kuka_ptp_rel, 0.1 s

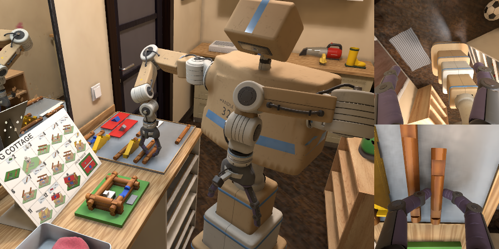R joints 86 98 -125 131 -58 -25 2, 136 -458 29, 0 0 -100, -41 91 0, 16, tips 0 -16 145, 0 16 146. L joints 119 19 -100 101 -84 25 -99, 375 163 273, 0 0 -100, 0 -100 0, 126, tips 0 75 146, 0 -74 147. Torso joints 520. Base. Camera 908 480 841, -65 -60 -48, -69 72 3

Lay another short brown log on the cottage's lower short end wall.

R: PTP_REL {A1 0.50, A2 1.00, A3 2.04, A4 1.35, A5 -2.72, A6 0.90, A7 1.19}
R: GRIP(1.3)
